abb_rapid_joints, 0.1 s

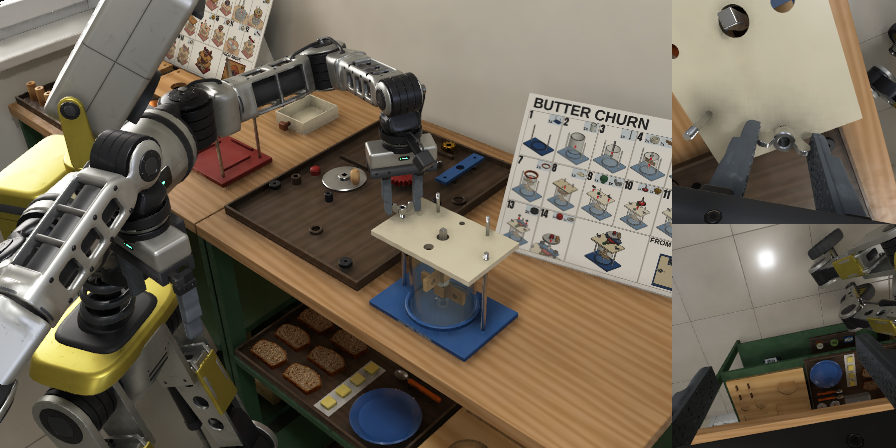R joints 117 57 -71 131 -49 110 -162, 249 -198 332, 0 0 -100, -91 41 0, 110. L joints 88 63 -77 110 93 -101 167, 408 282 192, 0 0 -100, -88 -48 0, 39. Torso joints 442. Base. Camera 756 -806 970, -33 75 -58, 93 35 -7
T_ROB_R: MoveAbsJ [116.9,57.0,-70.6,130.8,-49.3,109.7,-162.2], vmax, fine, tool0;
T_ROB_R: g_MoveTo 110.0;
T_ROB_L: MoveAbsJ [87.8,62.8,-76.5,110.4,93.2,-101.1,166.8], vmax, fine, tool0;
T_ROB_L: g_MoveTo 38.7;
Set_torso [441.7];
Set_base [0.0,0.0,0.0];

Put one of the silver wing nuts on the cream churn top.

T_ROB_L: MoveAbsJ [87.6,63.1,-76.5,110.6,93.1,-100.9,166.7], vmax, fine, tool0;
T_ROB_L: g_MoveTo 32.8;
